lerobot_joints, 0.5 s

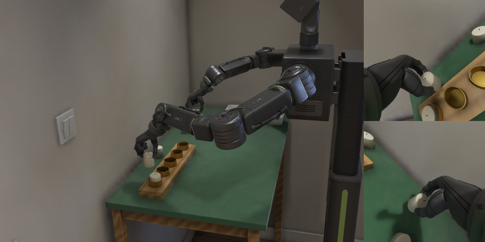R joints 75 55 -87 107 49 -59 55, 559 -211 121, 1 0 -100, 99 13 1, 34, tips 12 13 105, 20 59 105, 5 60 105, -9 36 47, -18 35 43. L joints 65 58 -73 97 53 -57 42, 589 283 115, 0 -1 -100, -100 6 0, 33, tips 12 -14 105, 20 -60 105, 5 -59 105, -8 -36 47, -18 -35 43. Torso joints 785. Base. Camera -6 1525 749, 32 -88 -35, -94 -33 -5
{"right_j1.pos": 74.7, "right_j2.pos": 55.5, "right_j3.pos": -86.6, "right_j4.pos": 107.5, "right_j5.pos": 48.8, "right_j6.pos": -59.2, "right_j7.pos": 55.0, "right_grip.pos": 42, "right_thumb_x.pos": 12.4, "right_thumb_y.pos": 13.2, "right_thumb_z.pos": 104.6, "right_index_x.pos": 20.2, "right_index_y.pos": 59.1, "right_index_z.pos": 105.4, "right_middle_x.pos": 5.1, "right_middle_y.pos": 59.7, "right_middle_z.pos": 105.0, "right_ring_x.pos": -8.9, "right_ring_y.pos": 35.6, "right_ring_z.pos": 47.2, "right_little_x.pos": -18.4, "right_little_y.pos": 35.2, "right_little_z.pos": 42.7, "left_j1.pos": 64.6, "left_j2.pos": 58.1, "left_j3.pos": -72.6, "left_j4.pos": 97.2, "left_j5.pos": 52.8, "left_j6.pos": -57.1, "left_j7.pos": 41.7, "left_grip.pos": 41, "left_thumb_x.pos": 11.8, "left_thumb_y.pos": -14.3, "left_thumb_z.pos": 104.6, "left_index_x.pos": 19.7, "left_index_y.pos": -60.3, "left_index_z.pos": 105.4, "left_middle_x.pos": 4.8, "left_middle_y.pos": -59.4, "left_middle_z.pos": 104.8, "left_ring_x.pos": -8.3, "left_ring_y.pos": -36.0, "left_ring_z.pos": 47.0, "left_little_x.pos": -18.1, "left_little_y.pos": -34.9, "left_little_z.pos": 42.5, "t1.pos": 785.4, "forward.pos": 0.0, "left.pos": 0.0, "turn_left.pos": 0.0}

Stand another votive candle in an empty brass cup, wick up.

{"right_j1.pos": 75.8, "right_j2.pos": 42.3, "right_j3.pos": -87.9, "right_j4.pos": 106.2, "right_j5.pos": 47.2, "right_j6.pos": -62.2, "right_j7.pos": 56.9, "right_grip.pos": 23, "right_thumb_x.pos": 13.2, "right_thumb_y.pos": 24.5, "right_thumb_z.pos": 103.3, "right_index_x.pos": 19.6, "right_index_y.pos": 54.0, "right_index_z.pos": 104.3, "right_middle_x.pos": 5.0, "right_middle_y.pos": 54.7, "right_middle_z.pos": 103.4, "right_ring_x.pos": -9.1, "right_ring_y.pos": 35.8, "right_ring_z.pos": 47.0, "right_little_x.pos": -18.0, "right_little_y.pos": 35.2, "right_little_z.pos": 42.6, "left_j1.pos": 64.1, "left_j2.pos": 59.7, "left_j3.pos": -72.6, "left_j4.pos": 100.3, "left_j5.pos": 52.4, "left_j6.pos": -57.4, "left_j7.pos": 42.5, "left_grip.pos": 23, "left_thumb_x.pos": 13.6, "left_thumb_y.pos": -30.3, "left_thumb_z.pos": 101.5, "left_index_x.pos": 18.7, "left_index_y.pos": -51.4, "left_index_z.pos": 103.5, "left_middle_x.pos": 4.7, "left_middle_y.pos": -52.4, "left_middle_z.pos": 102.6, "left_ring_x.pos": -8.5, "left_ring_y.pos": -35.6, "left_ring_z.pos": 46.6, "left_little_x.pos": -17.8, "left_little_y.pos": -34.9, "left_little_z.pos": 42.5, "t1.pos": 784.9, "forward.pos": 0.0, "left.pos": 0.0, "turn_left.pos": 0.0}
